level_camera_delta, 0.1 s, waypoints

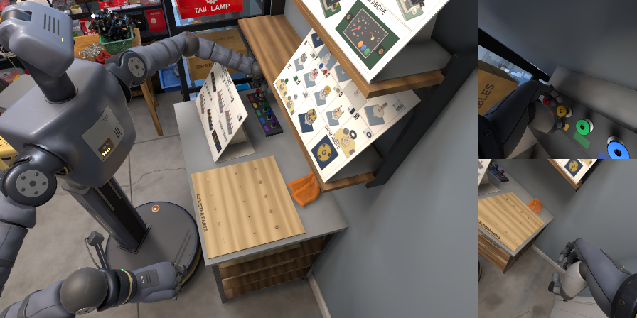R -177 730 164, 0 100 0, 93 0 38, 11, tips 17 28 107, 17 66 108, 6 43 74, -10 40 66, -21 39 60. L 111 1007 1120, -3 99 -13, -25 -14 -96, 30, tips 15 -24 125, 24 -69 126, 6 -69 125, -10 -40 66, -21 -39 59. Base. Camera 1082, -1 81 58, 100 1 0

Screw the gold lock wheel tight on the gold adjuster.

R501500500500500500501t500500500i500500500m500500499r500500500l500500499 L499509499500420501501t500500500i500501500m500500500r500501500l500499499 B500500500
